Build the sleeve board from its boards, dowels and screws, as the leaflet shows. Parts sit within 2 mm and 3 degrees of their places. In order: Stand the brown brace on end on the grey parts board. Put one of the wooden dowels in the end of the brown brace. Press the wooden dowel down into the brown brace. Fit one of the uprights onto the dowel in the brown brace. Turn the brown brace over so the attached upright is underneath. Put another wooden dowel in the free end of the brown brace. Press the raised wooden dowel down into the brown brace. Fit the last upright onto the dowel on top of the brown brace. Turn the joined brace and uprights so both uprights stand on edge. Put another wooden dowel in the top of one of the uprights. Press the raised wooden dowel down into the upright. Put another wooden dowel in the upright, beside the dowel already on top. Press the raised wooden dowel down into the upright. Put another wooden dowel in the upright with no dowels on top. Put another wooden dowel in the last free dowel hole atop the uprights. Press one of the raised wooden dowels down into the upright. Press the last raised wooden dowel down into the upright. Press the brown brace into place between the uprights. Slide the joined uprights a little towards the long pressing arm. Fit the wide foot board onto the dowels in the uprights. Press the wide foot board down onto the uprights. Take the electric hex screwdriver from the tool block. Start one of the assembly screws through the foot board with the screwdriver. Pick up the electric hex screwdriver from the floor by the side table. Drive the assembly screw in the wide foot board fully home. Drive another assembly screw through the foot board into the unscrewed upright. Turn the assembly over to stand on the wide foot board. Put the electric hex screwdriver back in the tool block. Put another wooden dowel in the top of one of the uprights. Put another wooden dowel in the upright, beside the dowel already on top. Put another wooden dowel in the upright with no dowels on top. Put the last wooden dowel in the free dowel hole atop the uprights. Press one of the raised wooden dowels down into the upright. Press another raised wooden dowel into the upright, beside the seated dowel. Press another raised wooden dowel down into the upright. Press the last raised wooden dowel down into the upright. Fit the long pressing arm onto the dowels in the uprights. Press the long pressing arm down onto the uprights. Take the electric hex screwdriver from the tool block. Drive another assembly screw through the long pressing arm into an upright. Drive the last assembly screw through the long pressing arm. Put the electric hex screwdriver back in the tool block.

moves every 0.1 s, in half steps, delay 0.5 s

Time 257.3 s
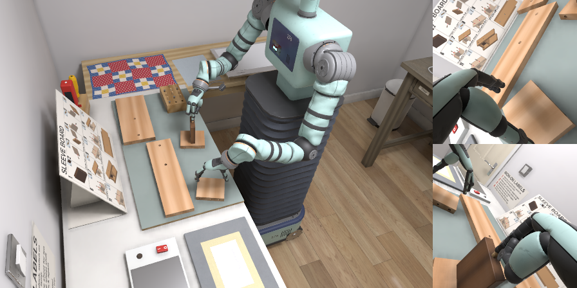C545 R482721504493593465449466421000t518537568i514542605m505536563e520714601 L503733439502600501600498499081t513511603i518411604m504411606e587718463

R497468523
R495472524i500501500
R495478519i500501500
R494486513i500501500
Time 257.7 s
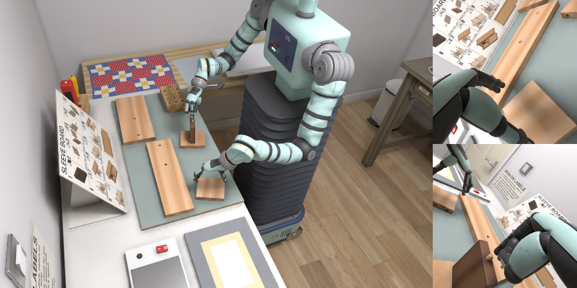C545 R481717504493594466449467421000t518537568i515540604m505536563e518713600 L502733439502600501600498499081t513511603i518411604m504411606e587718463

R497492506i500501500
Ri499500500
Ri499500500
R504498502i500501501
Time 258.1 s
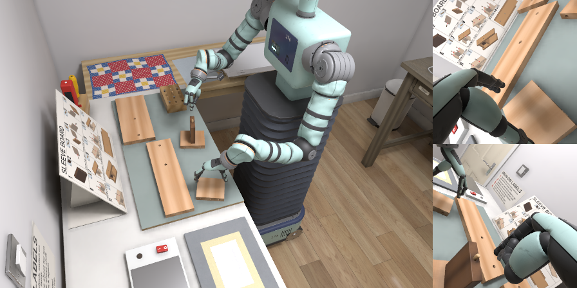C545 R480711509493594466449467421000t518537568i515538604m505536563e515711603 L503733439502600501600498499081t513511603i518411604m504411606e587718463

Ri500502501
Lt500501500i500498499
Lt500506497i500492496m499495497
Lt498513493i500484491m499488493
Lt500517489i500483489m500484490
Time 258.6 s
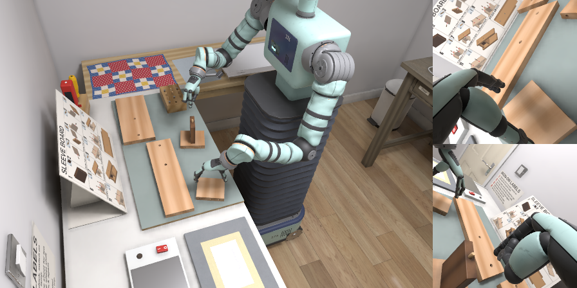C545 R479710509493594466449467421000t518537568i515538604m505536563e515711603 L503733439502600501600498499081t513511603i518411604m504411606e587718463

Lt499514489i500485489m500485489
Lt499509492i500490491m500489491
hold
Lt502502498
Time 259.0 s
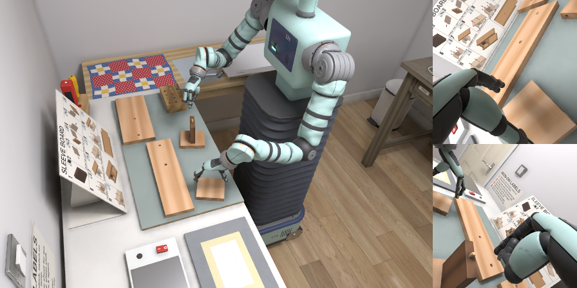C545 R479711509493594466449467421000t518537568i515540605m505536563e515711604 L502733439502600501600498499081t512517601i518407603m503406603e587718463

Li500501500m500500501
R500498504 Lt502496504i500507505m500505504
R499498510502498499500 Li500506505
R496500521504498500500 L501500502498500501500m500506504
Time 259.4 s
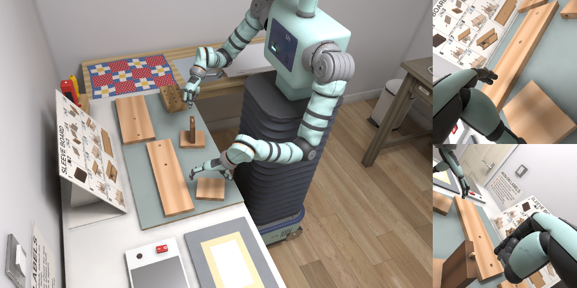C545 R479711509493594466449467421000t518537568i515540605m505536563e515711604 L503733439502600501600498499081t511531590i518390590m503390591e587718463

R491500533506498499500 L501502502496500500500t500497502i500502502
R488498547508498498500 L501504502496500500500
R483498558511498498500 L502506503496500500500m500499500
R482500564512496497500 L502506503493500500500t500495502i500506502m500503501
R481504567514496496500 L499506503493500500500t500499501i500500499m500500501e509500495
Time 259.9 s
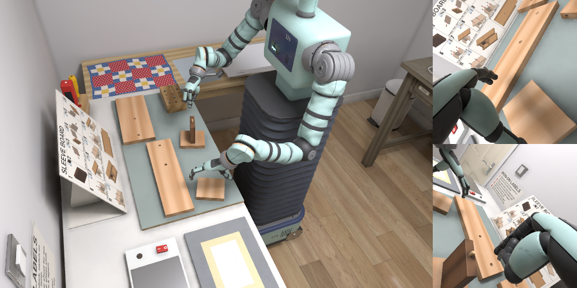C545 R479711511494594467449468420000t518537568i515540605m505536563e514710605 L503733439502600501600498499081t513528593i518396595m503394595e587719463

R481508567514496496500 L501508502494500501500i500499499e514498487
R485512565512496497500 L504508502494500501500m500499500e516498488
R484520563512498497500 L504508502494500501500
R484528563512498497500e514490540 L501508502494500501500
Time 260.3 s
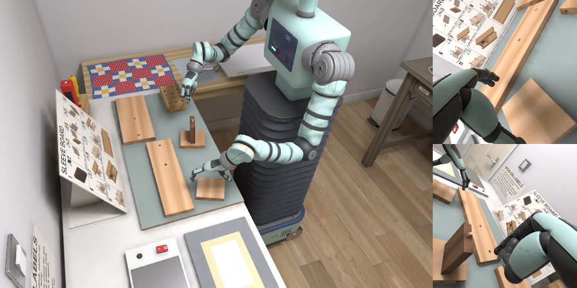C545 R475711522495596473450475417000t518537568i515540605m505536563e511706615 L503735439502600498600498499081t513525594i518397596m503396596e588719464

R485532562511498498500 L501508502496500500500
R488536558511498498500 L501508502495500499500
R489536557511498498500 L501510502493500500500
R489534557511498498500 L501510502494500501500
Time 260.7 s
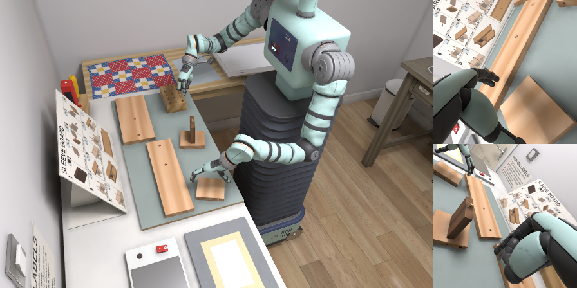C545 R470715539499599484452485413000t518537568i515540605m505536563e511701627 L502737439502600492600498499081t513524595i518397595m503397597e591719462

R490528550509498499500 L501506502496500500500
R491524540508498498500 L501504502496500500500
R493516527506498499500e507500508 L502502499
R497510515 L502502499498500501500
